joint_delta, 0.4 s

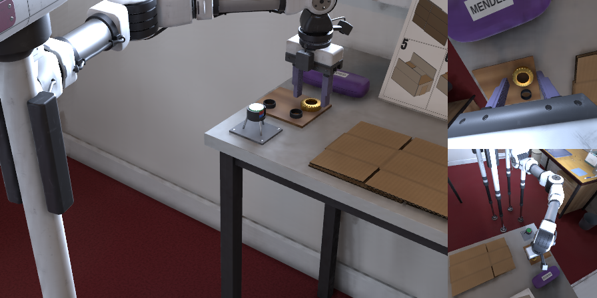R joints -1 92 90 62 88 91 -45, 806 -327 33, 0 0 -100, -27 -96 0, 58. Torso joints 555. Base. Camera -542 -717 785, 77 34 -54, 40 -92 -1

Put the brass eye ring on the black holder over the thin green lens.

R497490507508506489495500 B500500500
